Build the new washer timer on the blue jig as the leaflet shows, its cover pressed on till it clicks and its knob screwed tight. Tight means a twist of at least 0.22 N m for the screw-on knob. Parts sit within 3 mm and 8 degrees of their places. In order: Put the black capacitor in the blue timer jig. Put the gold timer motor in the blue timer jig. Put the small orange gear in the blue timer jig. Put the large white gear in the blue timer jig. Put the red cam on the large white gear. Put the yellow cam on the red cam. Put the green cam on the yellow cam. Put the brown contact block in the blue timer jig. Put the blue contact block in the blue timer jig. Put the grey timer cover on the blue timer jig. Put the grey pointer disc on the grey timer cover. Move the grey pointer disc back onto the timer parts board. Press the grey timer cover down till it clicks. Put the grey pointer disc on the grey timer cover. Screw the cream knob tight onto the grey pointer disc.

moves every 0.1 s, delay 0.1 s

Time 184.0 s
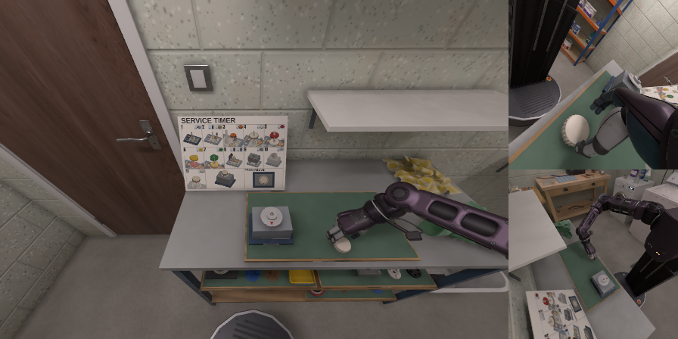C543 R566628308500600500401500488057t513505604i519574605m506573605r491534555l482533550e609559256

R499501499
hold
hold
R499502499
R499506498499500500500
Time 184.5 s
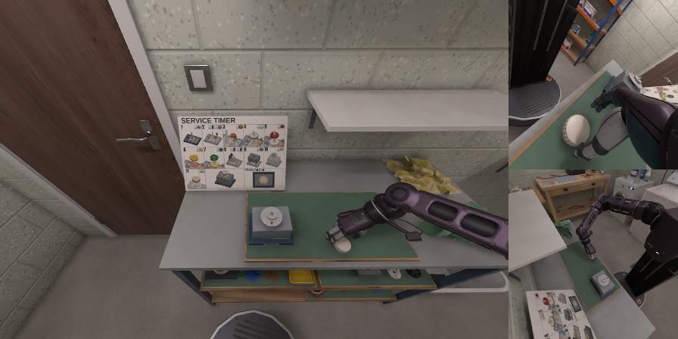C543 R566629308500600500401500488066t513500604i519579605m506579605r491534555l482533550e609560256

R500512498
R500515498e498504504
R499512499
R499506500
R498502500
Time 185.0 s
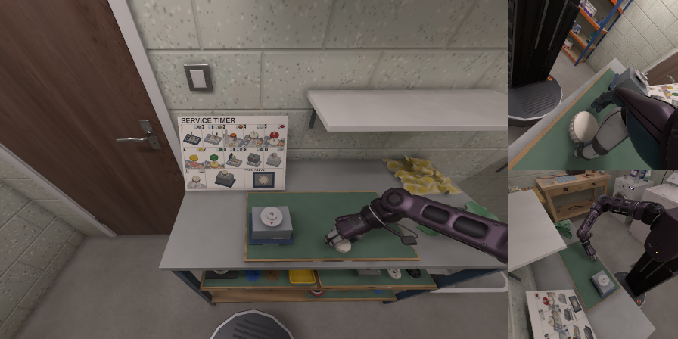C543 R567634307500600499401500488067t513500604i519579605m506579605r491534555l482533550e609561257

hold
hold
hold
R501500499t500506500i500495500m500495500
R503500498
Rt500506500i500495500m500495500
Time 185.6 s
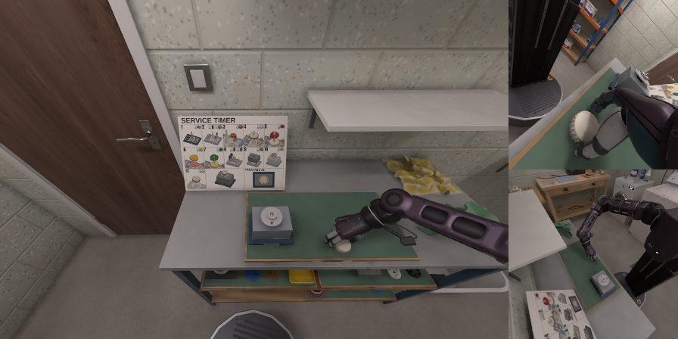C543 R567634307500600499401500488062t513503604i519577605m506577605r491534555l482533550e609561257

R501499498t500506500i500495500m500495500
R499499499t500505500i500495500m500495500
Rt500505500i501495500m500495500
Rt500505500i501495500m500495500
Rt500504500i500495500m500495500
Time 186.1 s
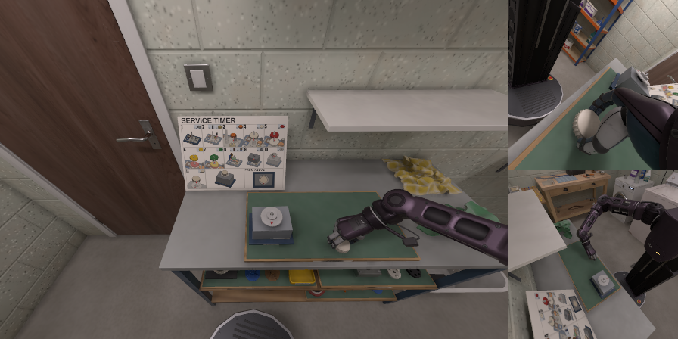C543 R568634307500600499401500488047t513510604i520569605m506569605r491534555l482533550e609561257

Rt500499500i499500500m500495500
Rt501511499i499495500m500495499r500500499
Rt502525495i499489498m499490497r500500497l500500498
Rt503535490i499484497m499486495l501500498
Rt502533491i499484497
R495496500t502534490i499482497m500484496r500500498l501501498
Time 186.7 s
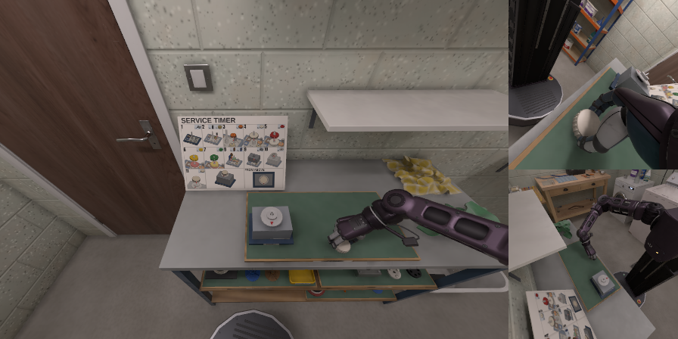C543 R568634307500600499401500488042t513512604i520567605m505566605r492534553l482533548e609561257

R489491502t502533490r500500498
R477479506r500500498l500500498
R462466509
R447455513500498500500r500500498l500500498e490479523
R433448516500496500500e481474535
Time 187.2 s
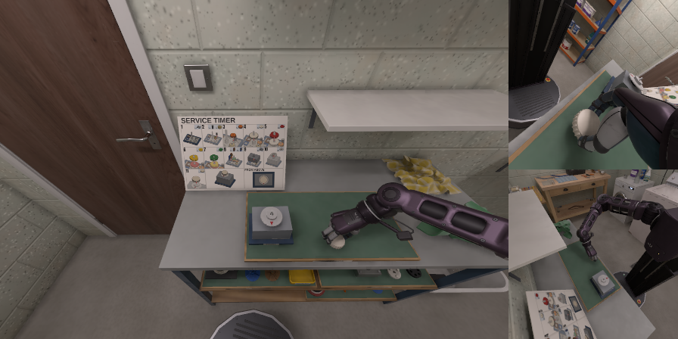C543 R560628309500600499401500488042t512513604i521567605m505566605r492534551l482533546e608559259

R426448518500488500500e470474547
R423450518500477500500t504533490r500501498l500501498e457479556
R427459517500468501500e446484558
R435472515500463501500e440493554
R449488512500466501500e444496542
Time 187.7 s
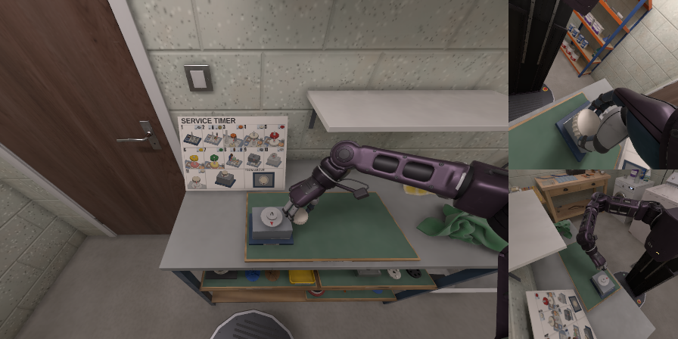C543 R527605317500600500407500462041t512513604i521567605m505566605r492535548l482534543e592548282

R464500508500474500500e455498529
R479510504500484500500i497482496m500484495r500501499e470499517
R491513501
R497511499
R500507499
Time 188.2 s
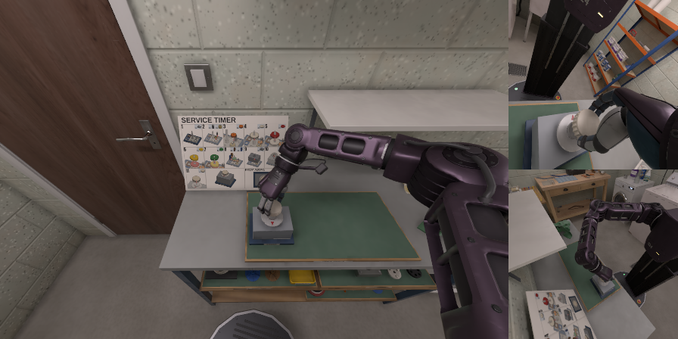C543 R512604321500600499428499431042t513513604i520567605m505566605r492535547l482535543e573547295

hold
R499501499
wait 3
R499500499
R500501499
R500503499
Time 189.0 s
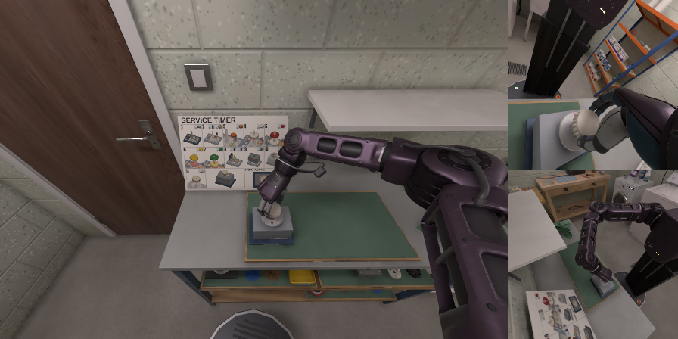C543 R512606321500600499428499431042t513512604i520567605m505566605r492536547l482535543e573548296

R500505499
R499506500
R499506500
R499506499
R499505499
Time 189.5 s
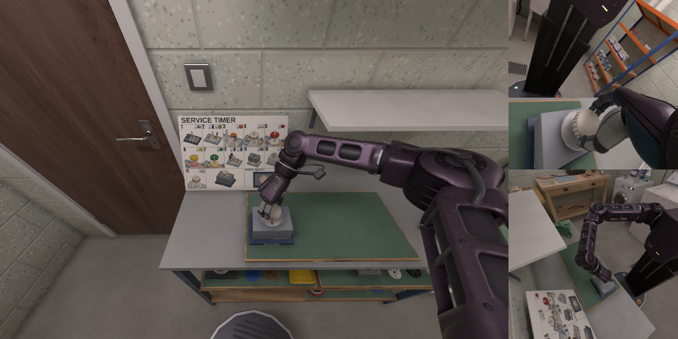C543 R512608321500600499428499431042t513512604i520567605m505566605r492536547l482535543e573550296

R499503499
hold
R499500499
hold
hold
R500500499
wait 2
R500500499500508500500
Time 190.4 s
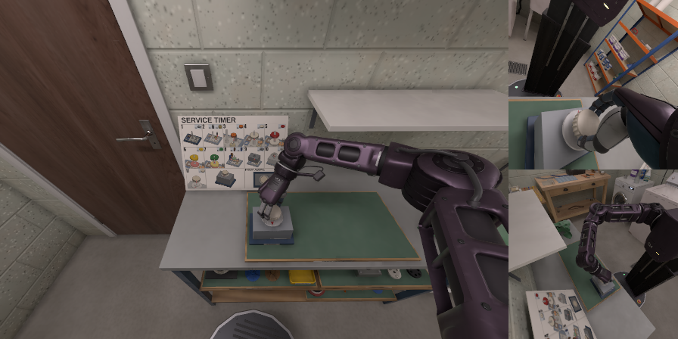C543 R512609321500600499428500431042t513512604i519567605m505566605r492536547l482535543e573550296

R500500499500517500500
R500500499500528500500
R500500499500536500500e525489484
R500500499501543500500
R500500498500546500500
